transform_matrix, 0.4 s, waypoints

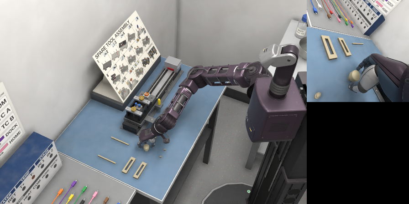R 540 -123 880, 3 0 -100, 100 -1 3, 25, tips 12 13 104, 12 65 106, 6 36 62, -8 34 55, -18 33 50. Base. Camera 531 916 2391, -2 -66 -75, -100 5 -2
matrix: 0.012 1.000 0.026 0.540 1.000 -0.012 -0.001 -0.123 -0.001 0.026 -1.000 0.880; gripper: 0.025; thumb: 0.012 0.013 0.104; index: 0.012 0.065 0.106; middle: 0.006 0.036 0.062; ring: -0.008 0.034 0.055; little: -0.018 0.033 0.050
base: 0.000 0.000 0.000

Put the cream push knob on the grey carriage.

matrix: 0.012 1.000 0.025 0.540 1.000 -0.012 -0.001 -0.123 -0.001 0.025 -1.000 0.880; gripper: 0.017; thumb: 0.012 0.018 0.104; index: 0.012 0.058 0.106; little: -0.017 0.033 0.050
